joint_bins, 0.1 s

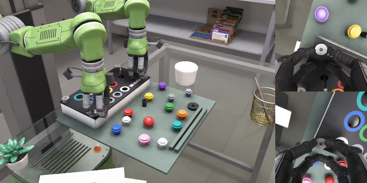R joints -9 -27 81 53 50 -135 -54, 460 -141 66, 0 0 -100, -39 92 0, 10, tips 18 -13 145, 18 13 145, -18 -1 143, -18 -8 146. L joints -13 -34 87 53 131 133 -105, 437 113 67, 0 0 -100, 35 -94 0, 21, tips 19 18 147, 18 -19 146, -18 -17 146, -18 17 147. Torso joints 651. Base. Camera 912 -600 551, -47 69 -55, 84 55 -2

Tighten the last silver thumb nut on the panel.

129 125 134 122 125 132 161 0 128 128 128 128 128 128 128 128 128 128 129 128 128 128 128 128 128 128 128 39 128 128 128 128 128 128 128 128 128 128 128 128 128 128 128 128
